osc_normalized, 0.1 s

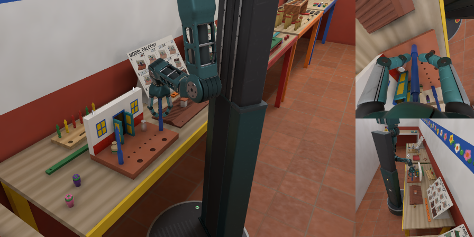R 104 -235 123, 0 2 -100, 29 96 2, 20, tips 0 -19 152, 16 9 152, -16 9 153. Base. Camera 424 821 774, -30 -79 -53, -94 35 0

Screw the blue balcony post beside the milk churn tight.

[-0.001, -0.002, 0.001, -0.001, 0.005, 0.066, 0.72, 0.000, 0.000, 0.000, 0.000, 0.000, 0.000, 0.000, 0.000, 0.000, 0.000, 0.000, 0.000]
